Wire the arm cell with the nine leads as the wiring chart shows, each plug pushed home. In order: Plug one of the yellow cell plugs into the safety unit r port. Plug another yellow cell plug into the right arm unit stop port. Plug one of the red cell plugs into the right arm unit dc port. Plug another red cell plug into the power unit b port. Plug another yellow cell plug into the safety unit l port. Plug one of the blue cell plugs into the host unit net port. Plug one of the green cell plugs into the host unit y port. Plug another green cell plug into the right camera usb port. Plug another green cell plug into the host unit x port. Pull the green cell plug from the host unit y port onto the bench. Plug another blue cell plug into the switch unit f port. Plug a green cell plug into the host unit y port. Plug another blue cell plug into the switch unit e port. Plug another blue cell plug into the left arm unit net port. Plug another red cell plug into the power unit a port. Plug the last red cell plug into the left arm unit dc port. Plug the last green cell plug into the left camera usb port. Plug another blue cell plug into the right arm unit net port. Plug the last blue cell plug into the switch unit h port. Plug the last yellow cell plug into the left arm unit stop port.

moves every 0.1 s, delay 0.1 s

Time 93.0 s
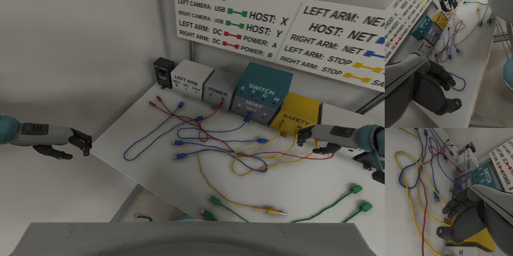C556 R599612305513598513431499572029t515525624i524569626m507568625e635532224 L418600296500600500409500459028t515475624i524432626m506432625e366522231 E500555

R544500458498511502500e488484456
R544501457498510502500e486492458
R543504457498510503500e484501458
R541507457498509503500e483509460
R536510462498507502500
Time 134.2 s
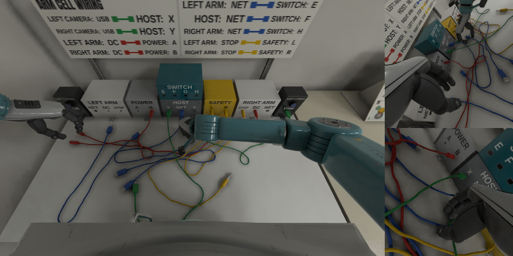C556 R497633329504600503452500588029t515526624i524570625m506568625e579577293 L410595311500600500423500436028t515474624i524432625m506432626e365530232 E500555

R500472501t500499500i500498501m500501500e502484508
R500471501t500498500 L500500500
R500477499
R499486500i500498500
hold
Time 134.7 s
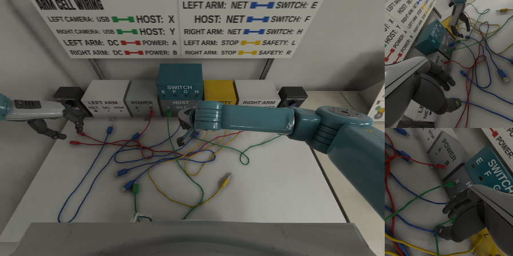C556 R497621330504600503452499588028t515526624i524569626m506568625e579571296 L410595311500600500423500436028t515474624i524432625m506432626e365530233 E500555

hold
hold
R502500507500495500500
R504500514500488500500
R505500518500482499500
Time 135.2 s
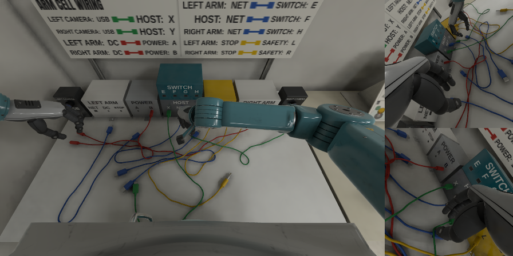C556 R497620331505600503449500586029t515525624i524568626m506569625e580570296 L410595311500600500423500436028t515474624i524432625m506432626e365530233 E500555

R506500520501477499500
R506500521501473499500
R506500522501471499500
R506499521501473500500
R505499520501476500500
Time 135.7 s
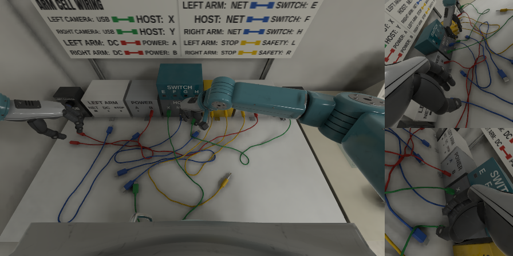C556 R500620341505600506418501557029t515525624i524568626m506569625e584563298 L410595311500600500423500436028t515474624i524432625m506432626e365530233 E500555

R504499518501481500500
R503499515501486500500
R502500508500492500500
hold
hold
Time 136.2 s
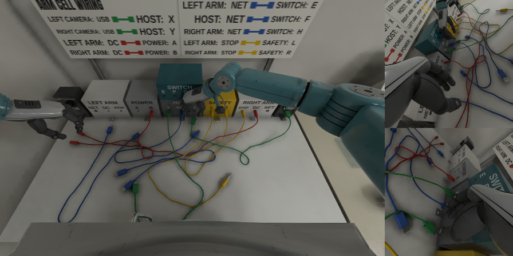C556 R502619350502600508404500529029t515525624i524568626m506569625e582560300 L410595311500600500423500436028t515474624i524432625m506432626e365530232 E500555

R500500500
hold
R500503500e500497501
R499517500500503500500
R499530500500506500500
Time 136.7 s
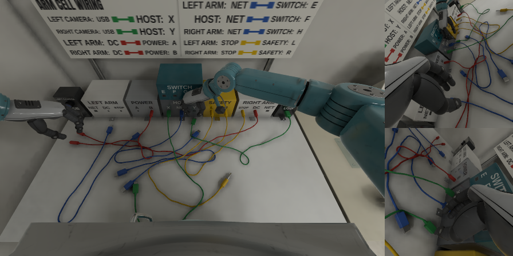C556 R502620350502600508404500530029t515525624i524568626m506569625e581560300 L410595311500600500423500436028t515474624i524432625m506432626e365530233 E500555

R499532500m500499500
R500524500501502500500
R499518499
R498515498t500503500i500496500m501499501
R498512499499499498500t500505500i500494500m501497501
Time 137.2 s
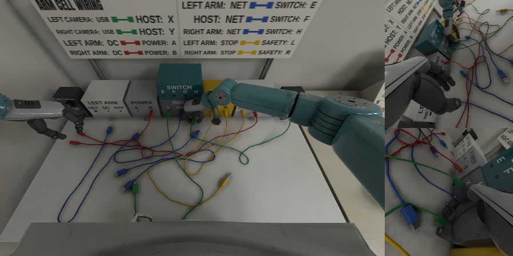C555 R501632351501600510406498535026t515525624i524568626m506564625e579566299 L410595311500600500423500436028t515474624i524432625m506432626e364530233 E500555

Rt500505500i500494500m501496501
Rt500505500i500494500m500496500
R498503499t500505500i500494500m500495500
Rt500500499i500494500m500501500
Ri500493500m500501500
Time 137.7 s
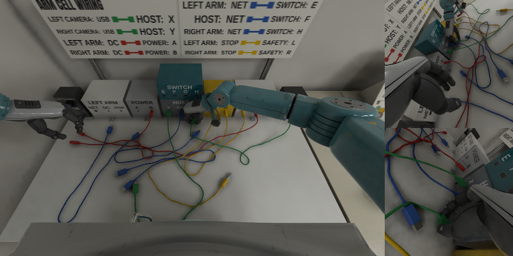C556 R501634350502600509406499535015t515529625i524560626m506558626e579567298 L410595311500600500423500436028t515474624i524432625m506432626e365530233 E500555

Rt500508498i500497499m500497499
Rt501519495i499494497m500494497
Rt503527491i498490495m499490495
Rt503528490i497488495m499488494
Rt503526491
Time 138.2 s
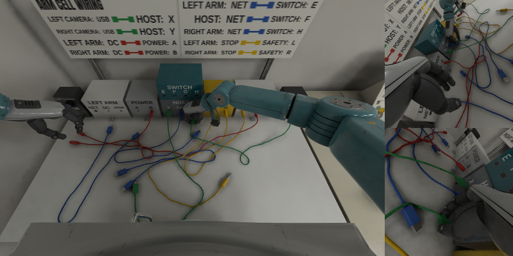C556 R501634350502600509406499535012t515531624i524558626m506557625e578567298 L410595311500600500423500436028t515474624i524432625m506432626e365530233 E500555

hold
R500502499
R500496495
R500488491
R501477486500497500500
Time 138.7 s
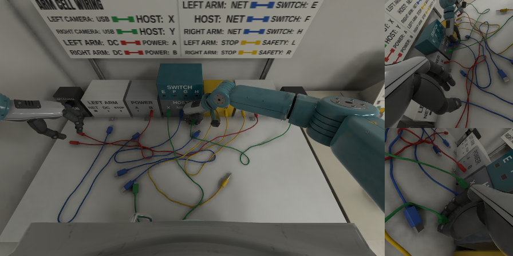C556 R501633349503600508406500535011t515531624i523558626m506557625e579567298 L410595311500600500423500436028t515474624i524432625m506432626e365530232 E500555

R502471481500493500500
R507470475499489500500
R511472470498487500500e524482497
R516477467498485500500
R520484464499483499500
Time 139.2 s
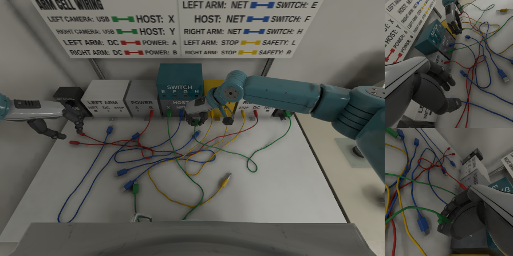C556 R504618336501600508402500518011t515531624i523558626m506557625e589560297 L410595311500600500423500436028t515474624i524432625m506432626e365530232 E500555

R524491463499482499500
R527495464498481500500
R528498464498480500500
R527499465498481500500
R527500464498482500500
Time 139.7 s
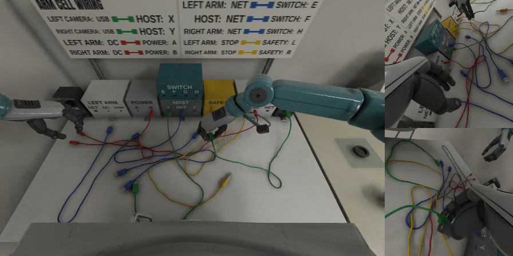C556 R518615317499600507401501484011t515531624i523558626m506557625e603557290 L410595311500600500423500436028t515474624i524432625m506432626e365530232 E500555

R528502464498482499500
R529508467498483499500
R527516474498485499500e517500483
R521524488499489500500
R513528501499492500500t502522492i499489496
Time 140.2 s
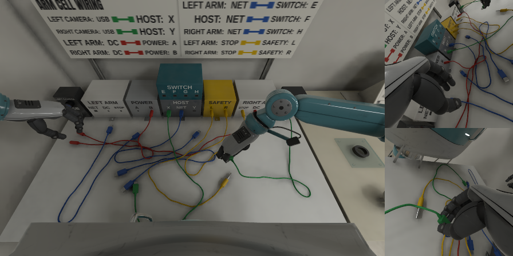C556 R532619301498600505410501456011t515531624i523558626m506557625e614557280 L410595311500600500423500436028t515474624i524432625m506432626e365530233 E500555

R506525508499496499500t501518494i499491496m499491495
R501518509
R500509506i498491497
hold
hold
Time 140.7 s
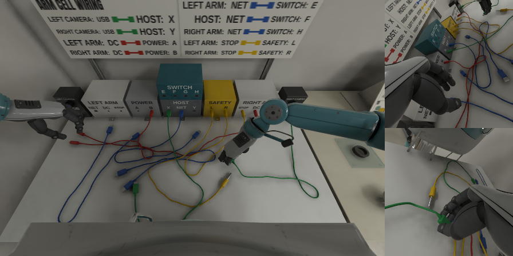C556 R534629304499600504412501452012t515531624i524558625m506558625e612561280 L410595311500600500423500436028t515474624i524432625m506432626e365530233 E500555

hold
R500507500
R500514500
R499514500
R500508500500500501500t501514496i498493497m500492497
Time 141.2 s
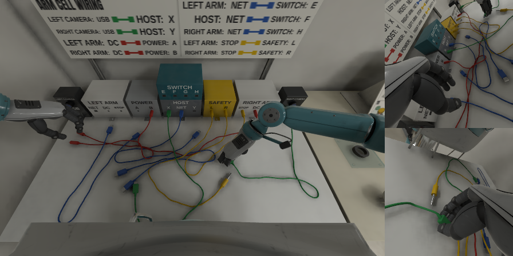C556 R534633304499600504412501452012t515531624i524558626m506558625e611563280 L410595311500600500423500436028t515474624i524432625m506432626e365530233 E500555

R500504499t500505499i499498499m500497499
R500501500t500499500i500501500m500501500
Rt500499500i501501500m500501500
Rt500499500i500502500m500502500
Rt500498500i500503500m500502500
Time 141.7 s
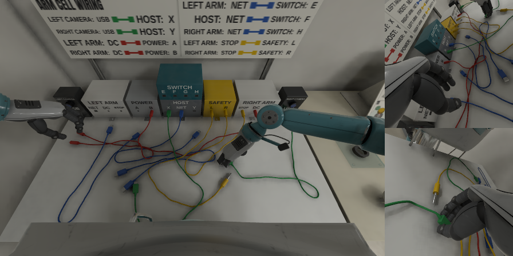C556 R534634304498600504412500452016t515529625i524560626m506559626e611564280 L410595311500600500423500436028t515474624i524432625m506432626e365530233 E500555

Rt500495500i500507500m500507500
Rt500494500i500508500m500508500
Rt500497500
Rt500500499
Rt500501500
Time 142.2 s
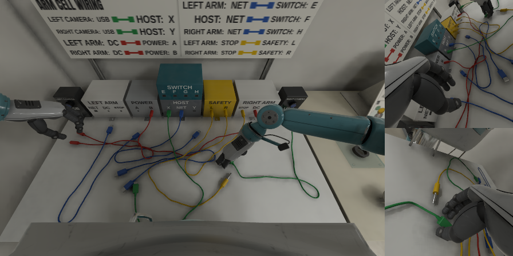C556 R534634304498600504412500452029t515524625i524568626m506568626e611564280 L410595311500600500423500436028t515474624i524432625m506432626e365530233 E500555

hold
hold
hold
hold
R500488501
R498475503500502500500
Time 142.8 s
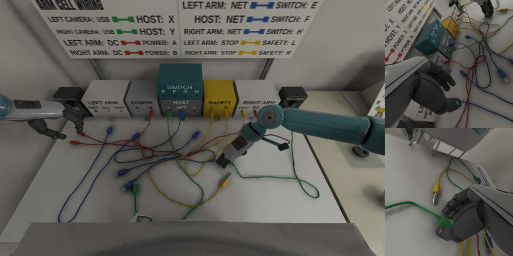C556 R534634304498600504412500452029t515525625i524569626m506568626e611564280 L410595311500600500423500436028t515474624i524432625m506432626e365530233 E500555

R492467508500511500500e505483503
R485466513500521500500
R478471519500527500500
R473478524500531500500
R472486525500533500500
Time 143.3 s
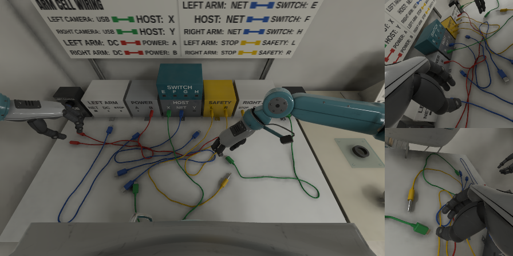C556 R528619309499600505403500477029t515525625i524569626m506568626e613557282 L410595311500600500423500436028t515474624i524432625m506432626e365530233 E500555

R472492525501533500500
R471496525501533501500
R471500526501532501500
R472506525501530500500
R474510524501526500500
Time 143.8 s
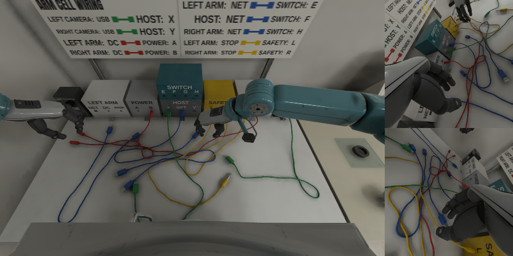C556 R513614323502600505407500536029t515525625i524569626m506568626e603558290 L410595311500600500423500436028t515474624i524432625m506432626e365530233 E500555

R479512520501520500500
R484512516501515500500
R491508509500508500500
R497503503500503500500
hold
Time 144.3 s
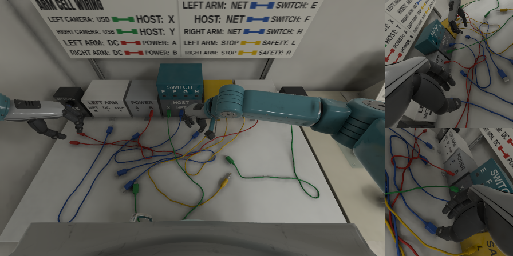C556 R503619332504600504423500564029t515525625i524569626m506568626e590565294 L410595311500600500423500436028t515474624i524432625m506432626e365530233 E500555

hold
R500517500t500501500i500499500
R500532501e497513495
R500533501e496513495
R500525501e497511496
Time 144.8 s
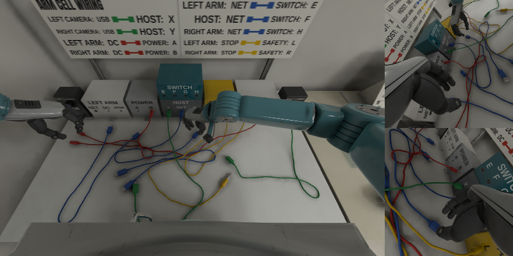C556 R503626332504600504424500565028t515525625i524568626m506568626e589568294 L410595311500600500423500436028t515474624i524432625m506432626e365530233 E500555

R500519500e498509497
R500512500t500504500i500496500m500496500
R500506501t500506500i500494500m500494500
R500503500i500494500
R501503499500500500500t500505500i500493500m500494500
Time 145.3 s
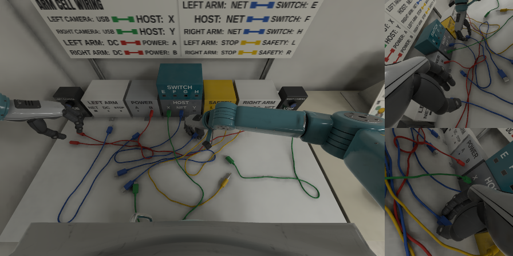C556 R503634333503600504424500565022t515529625i524566626m506565626e588572292 L410595311500600500423500436028t515474624i524432625m506432626e365530233 E500555

Rt500505500i500493500m500494500
Rt500505500i500493500m500494500
Rt500502499i499497499m500498499
Rt501511496i498494497m500495497
Rt502521492i498490495m499491494
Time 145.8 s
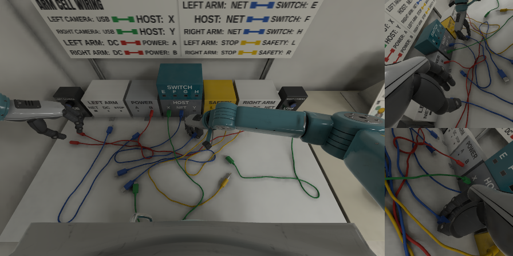C556 R503634333502600505424499564013t515532625i524560627m506559627e588572292 L410595311500600500423500436028t515474624i524432625m506432626e365530233 E500555

Rt503526490i498487495m499488494
hold
hold
R500492500
R500481500500498500500
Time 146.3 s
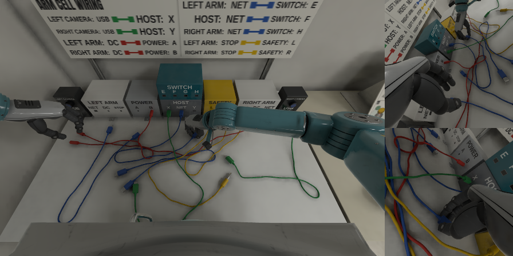C556 R503634333503600505424499565011t515533624i524558625m506559625e588572292 L410595311500600500423500436028t515474624i524432625m506432626e365530233 E500555

R498467501500492500500
R496460502500484499500
R490457505500477499500
R483458507499472500500
R474463510499470500500
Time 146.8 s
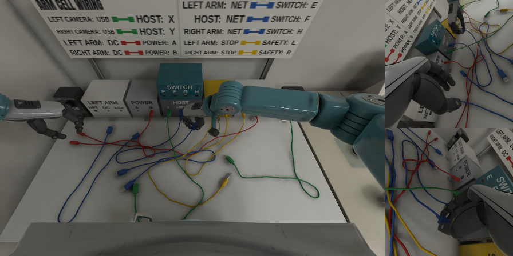C556 R501618334503600506412500547011t515533624i524559625m506559625e589561297 L410595311500600500423500436028t515474624i524432625m506432626e365530233 E500555

R468469513499471500500
R467477518499475500500
R471484522500481500500
R481493522500490500500
R491500520
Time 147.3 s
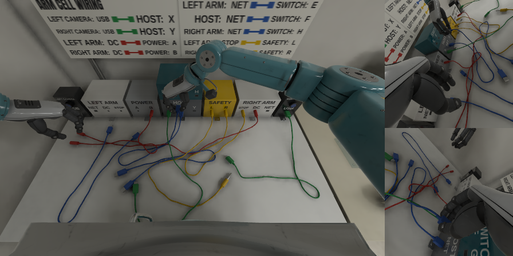C556 R485602343500600505400501499011t515533624i524559625m506559625e566553305 L410595311500600500423500436028t515474624i524432625m506432626e365530232 E500555

R498503512501499500500
hold
hold
R500500500
R500500501
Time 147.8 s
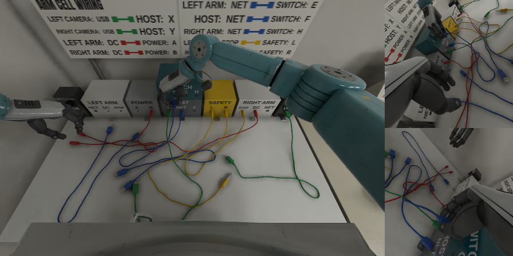C556 R483603348500600505400501498011t515533624i524559625m506559625e563553305 L410595311500600500423500436028t515474624i524432625m506432626e365530233 E500555

R500499504500501500500
R500499507500502501500
R500499507
R500500506
R500500507
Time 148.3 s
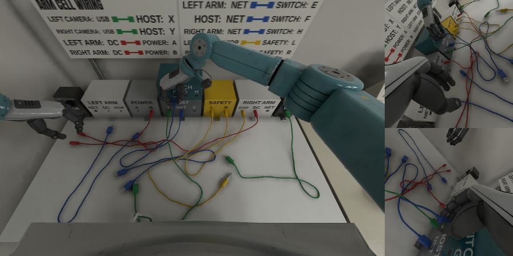C556 R483603350500600505400500500011t515533624i524559625m506559625e562553305 L410595311500600500423500436028t515474624i524432625m506432626e365530232 E500555

R500500506
R500500504
hold
hold
R501499505t503529487i497485494m499488494
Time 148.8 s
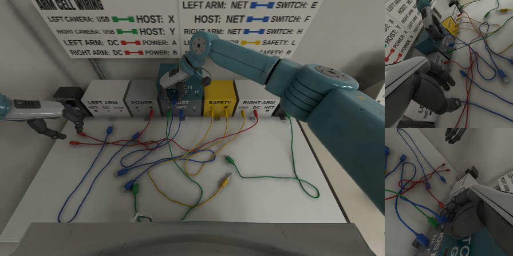C556 R483603352500600505400500499011t516533624i525559626m506558625e560553305 L410595311500600500423500436028t515474624i524432625m506432626e365530233 E500555

R502499508t503533485i496483493m499486493
R502499509t503533484m499485493
R503499510501499500500t503533484
R504500512i497482492m500485492
R504500514
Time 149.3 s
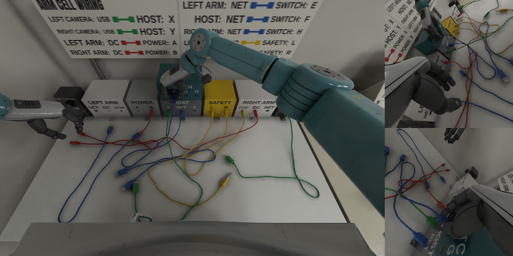C555 R483602354499600505400500498010t518535624i524560626m505559625e558553305 L410595311500600500423500436028t515474624i524432625m506432626e365530233 E500555

hold
Rt500532485
hold
hold
R502500502
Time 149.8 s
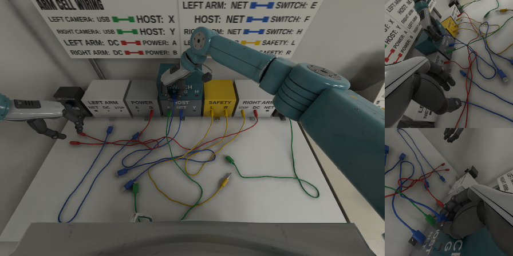C555 R484602355499600505400500497010t519535624i527560626m508559625e556553305 L410595311500600500423500436028t515474624i524432625m506432626e365530233 E500555

R500500497
R500500496
Rt500525490i496486495m498488495
R499500499t500509497i498495498m499496498
R499498500t501500500i500501500m501500500
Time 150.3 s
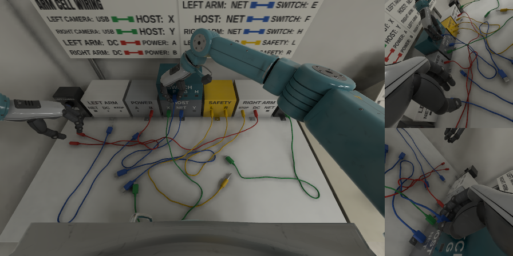C556 R484602354500600506400500499010t516534624i526559625m507559626e559553305 L410595311500600500423500436028t515474624i524432625m506432626e365530232 E500555

R501490496499499500500t501499500i501502500m501501500e504491501
R504482490t501499500i501502500m501502500
R514482480500498500500t501499500i500502500m500502500
R526489471500495500500t500494500i499506500m500506500
R536501466500491500500t499493500i498507500m499507500
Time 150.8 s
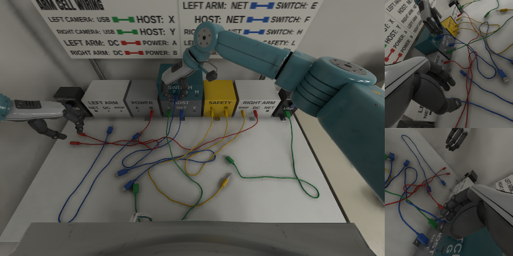C556 R487597348500600506400500496015t517532624i526562626m508562626e565550305 L410595311500600500423500436028t515474624i524432625m506432626e365530233 E500555

R541512463500488500500t498494500
R543519462500486500500
R543520463500484500500e543511482
R544521464500483500500i499500500e540509480
R544522464500482500500e538510477
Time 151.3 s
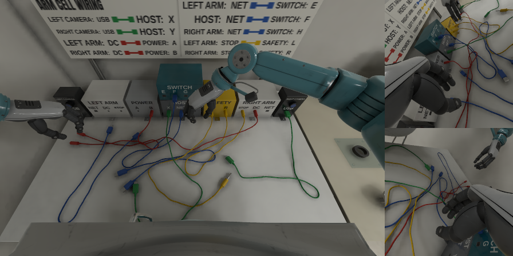C556 R509603329498600507404500472028t516525624i524569626m507568626e590555298 L410595311500600500423500436028t515474624i524432625m506432626e365530233 E500555

R544523464500483500500e535510475
R542524464500484500500e533509474
R537523467500487500500e528507476
R531521472499489500500
R524517479499492500500
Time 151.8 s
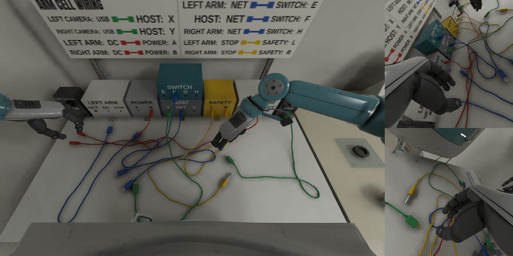C556 R530615310495600508415500447029t516525624i524569625m507568626e608559285 L410595311500600500423500436028t515474624i524432625m506432626e365530232 E500555

R517513484500495500500
R509507492
hold
R500500500
hold
R500501500499500501500
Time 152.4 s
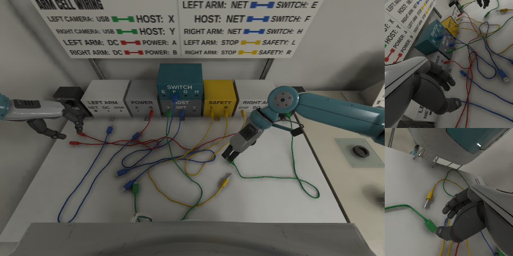C556 R536619305494600507419500442029t516525624i524569625m507568626e614561279 L410595311500600500423500436028t515474624i524432625m506432626e365530232 E500555

R501505500494501508500
R502511500489502515500
R503517501487503518500
R502520501488502518500
R501522500492501511500
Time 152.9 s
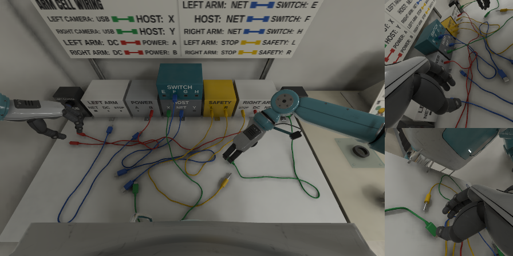C556 R536623304477597494419477445029t516525624i524568625m507568626e614566276 L410595311500600500423500436028t515474624i524432625m506432626e365530232 E500555

R500522499
R500517499
R500512500t500503500i500497500m500496500
R500507500t500505500i500495500m500494500
Ri500495500
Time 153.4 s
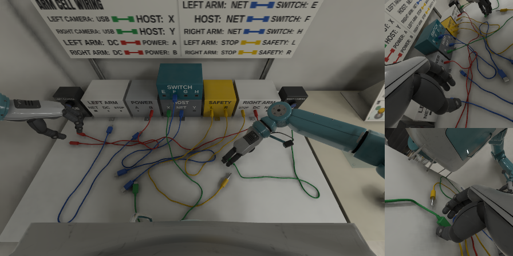C556 R536633304467594488422466448024t516528624i524567626m507567626e611573275 L410595311500600500423500436028t515474624i524432625m506432626e365530233 E500555

R499503499500500500500t500502501i500494500m500494500
Rt500501501i500494500m500494500
Rt500499501i500494500m500494500
Rt500503499i500497499m499497498
Rt501513496i499494497m499494496
